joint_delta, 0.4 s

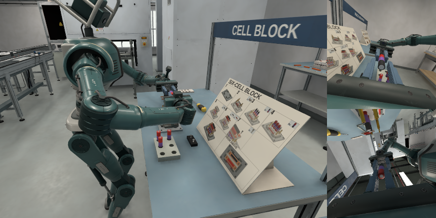R joints 42 76 -61 104 -7 64 -106, 386 -206 206, 1 100 0, -100 1 0, 17. L joints 47 20 -66 104 -71 24 -55, 387 -162 205, 0 -100 0, -100 0 0, 34. Torso joints 431. Base. Camera 208 -950 484, 16 89 -42, 98 -18 -1

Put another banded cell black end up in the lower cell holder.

R500500500500500500500483 L500500500500500500500466 B500500500
